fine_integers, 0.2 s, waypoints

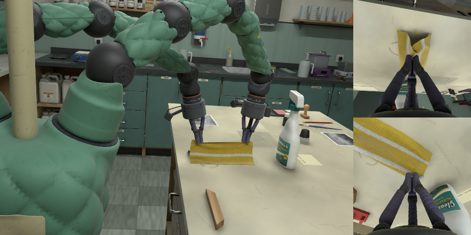R 385 -642 77, -3 11 -99, 91 -41 -7, 4. L 363 -463 75, 1 -24 -97, 81 57 -13, 4. Camera -775 -280 498, 95 -8 -29, -6 -100 7
38521,-64224,7657,-25494,-16460,-578,350,36323,-46342,7515,13734,26695,-3197,400

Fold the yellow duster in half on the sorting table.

36885,-64275,9751,-25535,-16470,-288,280,34697,-46413,9528,13755,26806,-3399,89
